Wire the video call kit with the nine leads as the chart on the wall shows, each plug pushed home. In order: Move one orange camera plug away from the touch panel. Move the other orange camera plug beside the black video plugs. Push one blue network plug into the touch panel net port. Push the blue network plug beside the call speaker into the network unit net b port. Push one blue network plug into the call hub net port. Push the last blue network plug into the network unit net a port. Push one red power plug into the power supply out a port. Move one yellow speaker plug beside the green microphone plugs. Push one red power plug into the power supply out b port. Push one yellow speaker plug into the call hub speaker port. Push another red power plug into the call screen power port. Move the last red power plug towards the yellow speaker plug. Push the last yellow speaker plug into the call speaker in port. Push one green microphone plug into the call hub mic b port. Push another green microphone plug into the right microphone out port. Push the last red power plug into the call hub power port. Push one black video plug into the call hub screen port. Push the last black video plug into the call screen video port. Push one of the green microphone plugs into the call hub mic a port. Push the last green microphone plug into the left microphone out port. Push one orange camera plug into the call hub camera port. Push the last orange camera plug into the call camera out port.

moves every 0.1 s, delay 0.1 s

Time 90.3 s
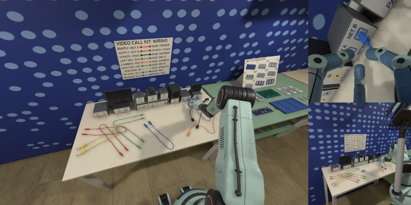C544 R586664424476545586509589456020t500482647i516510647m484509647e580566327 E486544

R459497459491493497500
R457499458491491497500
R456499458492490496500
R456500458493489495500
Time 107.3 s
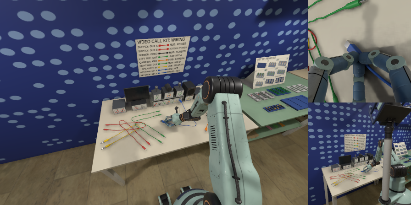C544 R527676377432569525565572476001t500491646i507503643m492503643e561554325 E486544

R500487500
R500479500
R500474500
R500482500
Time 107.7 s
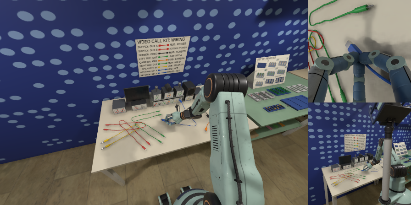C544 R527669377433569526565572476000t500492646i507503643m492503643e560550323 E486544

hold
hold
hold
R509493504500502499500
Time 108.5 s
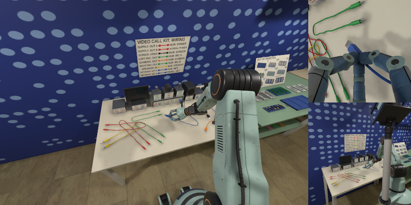C544 R537662383437570533563571470000t500492646i507503643m492503643e563544319 E486544

R551492526499518498500
R553493528499519498500
R554495530499520498500
R554496530499520499500
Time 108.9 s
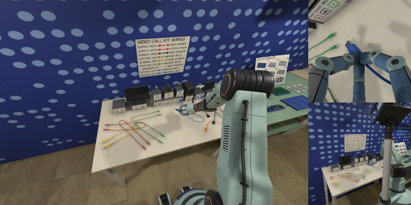C544 R560659395449572547555569453000t500492646i507503643m492503643e570544317 E486544

R553497528499519500500
R554500529499520500500
R554503530500520500500
R554507530501518501500
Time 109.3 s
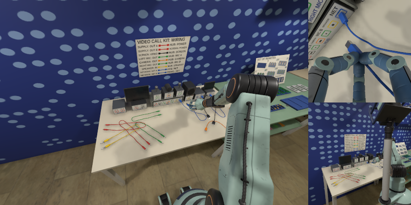C544 R584658409465573558538568438000t500492646i507503643m492503643e578548318 E486544

R553509529501517501500
R550511529502516500500
R547512529504513500500
R537514529505509499500
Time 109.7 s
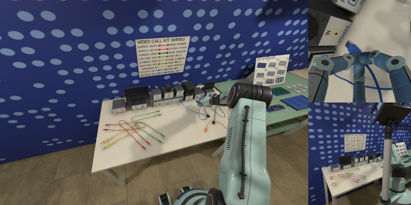C544 R607662422479572566521570432000t500492646i507503643m492503643e586560322 E486544

R526514529505506498500
R512513529505503498500
R502511526
R498507516
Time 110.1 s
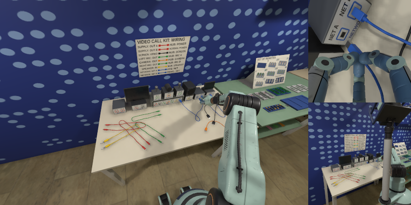C544 R617668434484568572518574435000t500492646i507503643m492503643e591575325 E486544

hold
hold
hold
R497501504
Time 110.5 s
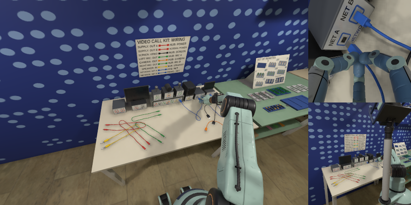C544 R616669437485567572518574435000t500492646i507503643m492503643e591580327 E486544

R495501507
R496501506
R498500504
R499500503
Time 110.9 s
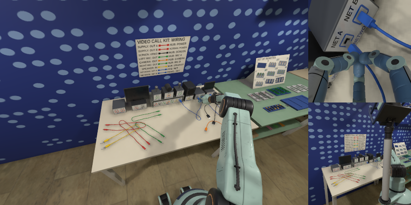C544 R615669439485567572518574435000t500492646i507503643m492503643e590582328 E486544

R499500504
R498500505
R498500505
R499500504
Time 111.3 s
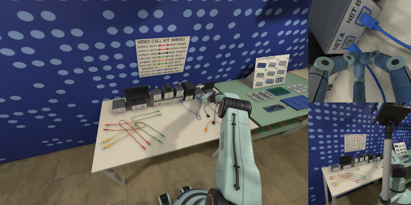C544 R614669441485567572518574435000t500492646i507504643m492504643e589583328 E486544

Rt500496501
Rt500495502
Rt500494502
R499500501502499500500t500499501
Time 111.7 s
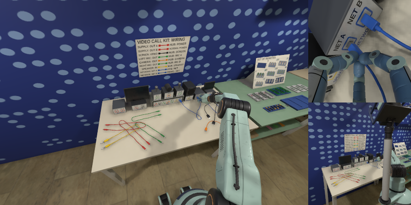C544 R614669441485567572518574435003t500488647i507504643m492504643e589584328 E486544

R500501501506499501500t500502499
R501502500511500503500
R501502500514500504500
R502502501514500504500
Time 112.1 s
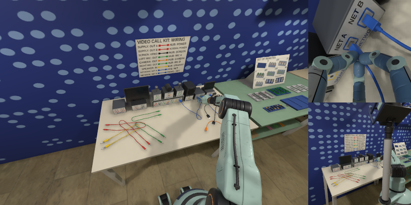C544 R614669441483558579516581444002t500489647i507504643m492503643e590584328 E486544

R501502501514500503500
R500502502513500503500t500501500
R499501504509500502500
R498501507
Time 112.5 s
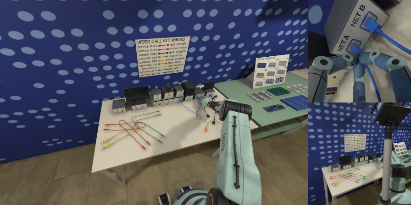C544 R615670441481542589512591460002t500490646i507504643m492504643e593588328 E486544

R497499510
R496499513
R496500513
R496500513
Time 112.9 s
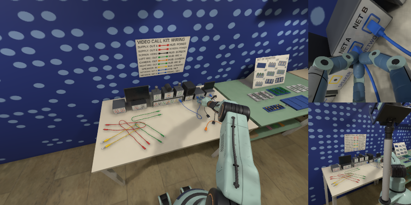C544 R614669444480541589512591461002t500490647i507503642m491504642e593591328 E486544

R496501513
R496501512
R497501507
R499501502
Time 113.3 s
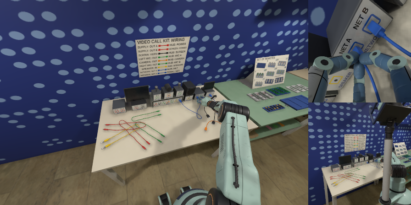C544 R614669444480541589512591461003t500490646i507504642m491504642e593591329 E486544

R499501500
R500501499
R500501499
hold
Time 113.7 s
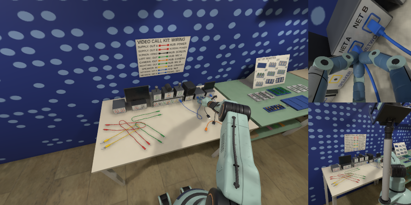C544 R615670442480540589512591461002t500490647i508503643m492503643e593590328 E486544

Ri492499496
Rm506499497
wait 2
Rt500492500i509508505m491508505
Ri511510505m489509505
R501499498i512510505m488510505
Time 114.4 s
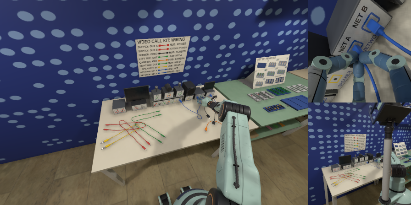C544 R615670442480540589512592461008t500486647i510505644m490505645e593590328 E486544

R501496495i505503501m495503501
R500488487498501501500i499499500m501499500
R497480478495501502500m503498499
R483478471492499503500
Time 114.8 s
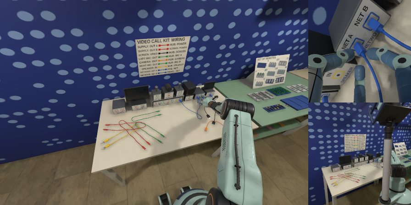C544 R615666438481542589510591460023t500482647i517510647m483510647e593585327 E486544

R466482467490497504500
R451487467490494504500
R442491468490492503500
R438495471490490503500
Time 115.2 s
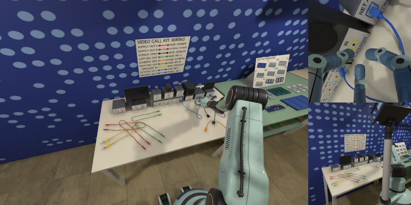C544 R599659424474552582508585449020t500482647i516510647m484510647e587564323 E486544

R436496474490489503500
R434498478491487502500
R433500481493486501500
R433501482494485501500
